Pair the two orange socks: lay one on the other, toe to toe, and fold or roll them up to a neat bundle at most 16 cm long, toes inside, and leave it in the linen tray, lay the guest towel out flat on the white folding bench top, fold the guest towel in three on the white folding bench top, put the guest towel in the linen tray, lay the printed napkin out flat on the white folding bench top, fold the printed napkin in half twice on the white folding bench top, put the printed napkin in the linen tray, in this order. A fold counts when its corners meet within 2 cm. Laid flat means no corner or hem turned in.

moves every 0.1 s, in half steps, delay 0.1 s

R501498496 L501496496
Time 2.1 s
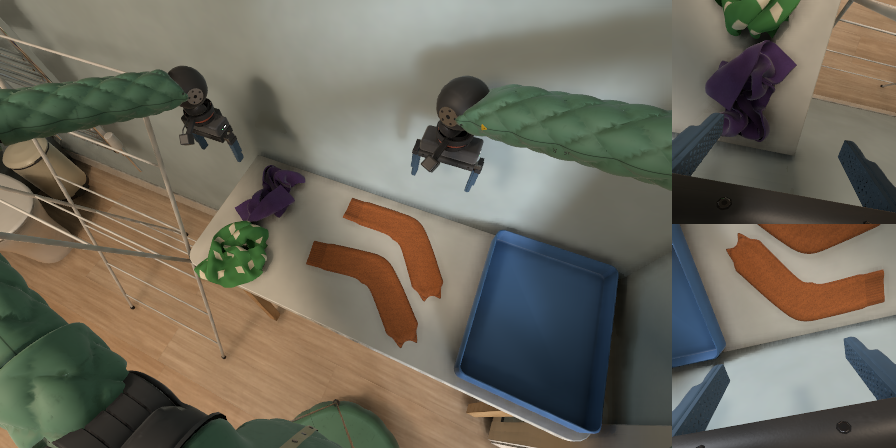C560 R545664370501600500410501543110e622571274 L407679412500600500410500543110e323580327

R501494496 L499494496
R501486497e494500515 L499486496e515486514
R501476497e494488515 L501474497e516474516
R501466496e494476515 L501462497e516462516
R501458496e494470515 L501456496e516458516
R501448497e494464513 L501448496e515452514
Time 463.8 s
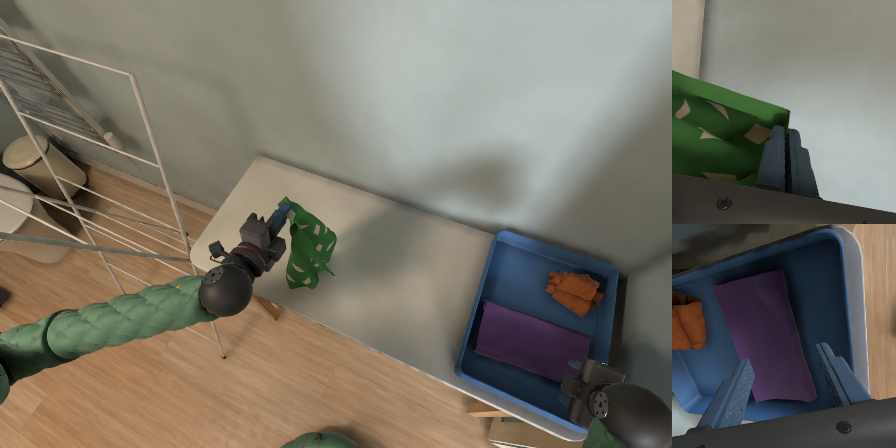C560 R601702269514595529460533414060e551699145 L462652349538524589509403522002e320661274

hold
hold
hold
hold
hold
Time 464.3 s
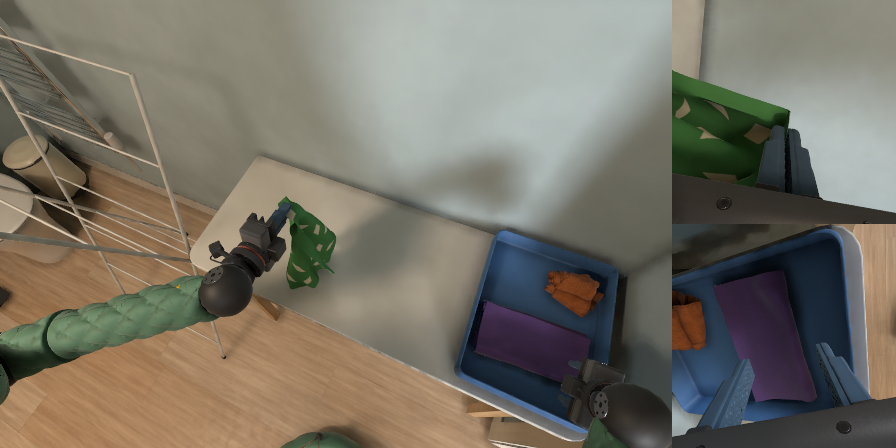C560 R601702269514595529460533414060e551699145 L462652349538524589509403522002e320661274

hold
hold
hold
hold
hold
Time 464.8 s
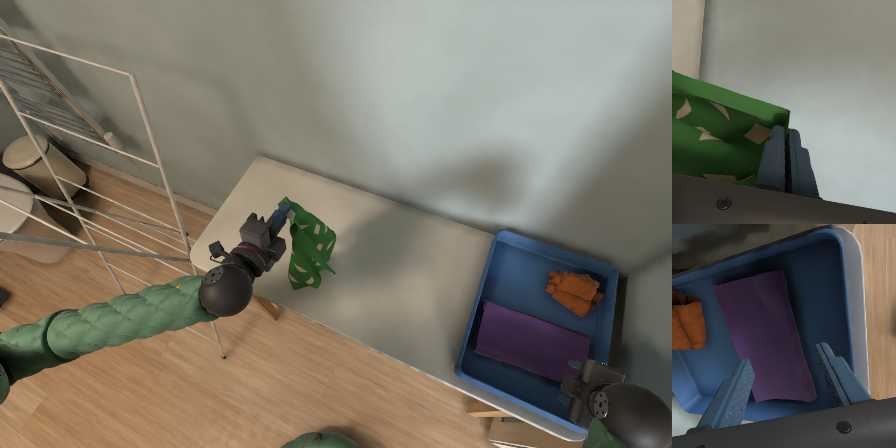C560 R601702269514595529460533414060e551699145 L462652349538524589509403522002e320661274

hold
hold
hold
hold
hold
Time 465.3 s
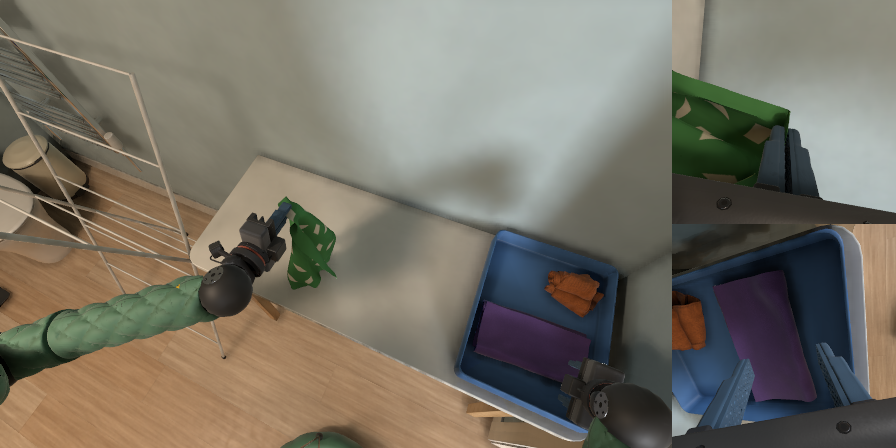C560 R601702269514595529460533414060e551699145 L462652349538524589509403522002e320661274

hold
hold
hold
hold
hold
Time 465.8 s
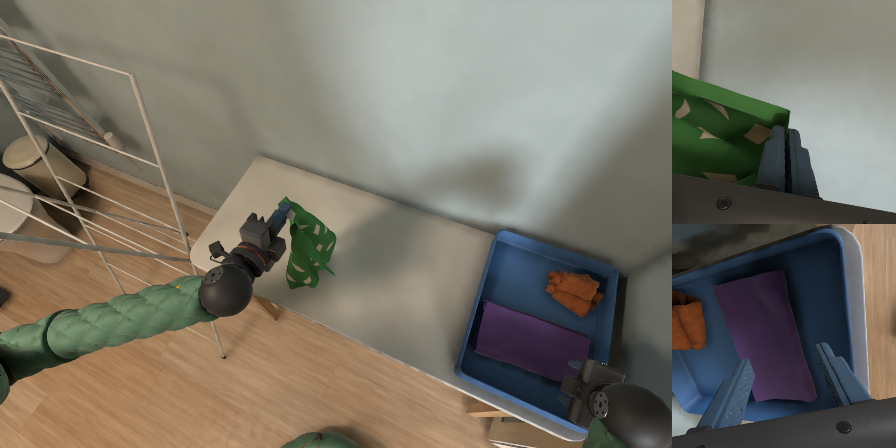C560 R601702269514595529460533414060e551699145 L462652349538524589509403522002e320661274

hold
hold
hold
Le513526483
Le525548460
Le532556450
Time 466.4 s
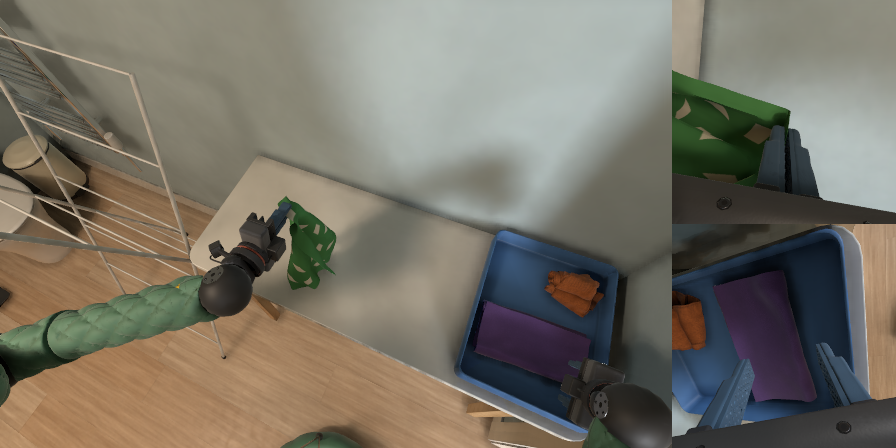C560 R601702269514595529460532414060e552700145 L462652350538524589509403522002e322666269

Le535554446
Le539554445
Le543554444
Le545552445
Le549552444
